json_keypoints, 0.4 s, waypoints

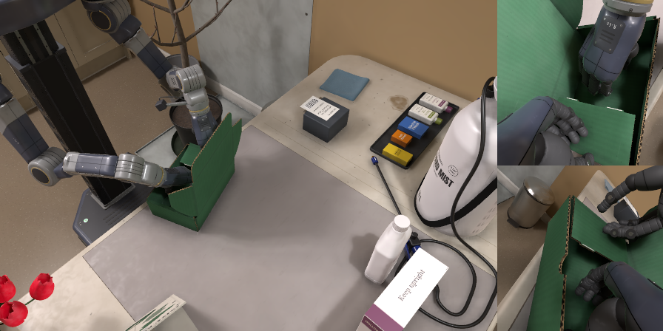R 520 46 769, 17 0 -99, 9 100 2, 47, tips 15 16 125, 21 78 126, 4 78 125, -13 78 121, -27 80 109. L 480 176 843, -27 12 -96, -88 38 29, 21, tips 15 -29 124, 21 -66 126, 4 -64 125, -13 -65 122, -28 -68 110. Base. Camera 1181 -284 1719, -47 44 -76, 73 68 -6
{"right": {"points": [500.3, 45.7, 886.8, 517.2, 12.2, 768.0, 523.6, 78.9, 769.0], "thumb": [15.0, 15.8, 124.5], "index": [20.9, 77.9, 125.7], "middle": [3.8, 77.6, 125.1], "ring": [-12.5, 78.0, 121.5], "little": [-27.5, 80.0, 109.0]}, "left": {"points": [512.2, 162.2, 957.7, 461.9, 183.8, 849.0, 497.7, 168.3, 837.0], "thumb": [15.0, -29.3, 124.2], "index": [21.4, -65.9, 125.6], "middle": [4.2, -64.3, 124.9], "ring": [-12.8, -65.3, 121.9], "little": [-27.8, -67.6, 109.5]}, "base": [0.0, 0.0, 0.000]}

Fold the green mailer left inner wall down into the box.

{"right": {"points": [499.5, 48.6, 872.2, 514.3, 9.0, 754.4, 520.7, 79.9, 752.9], "thumb": [15.0, 14.7, 123.8], "index": [22.7, 83.5, 125.9], "middle": [3.1, 77.9, 126.0], "ring": [-12.6, 77.9, 121.5], "little": [-27.5, 79.8, 109.0]}, "left": {"points": [512.8, 159.4, 954.1, 468.8, 195.5, 846.1, 502.2, 167.6, 832.8], "thumb": [14.6, -28.8, 124.4], "index": [21.3, -69.4, 126.6], "middle": [3.6, -69.8, 127.0], "ring": [-12.8, -65.7, 121.8], "little": [-27.8, -67.5, 109.5]}, "base": [0.0, -0.2, 0.000]}
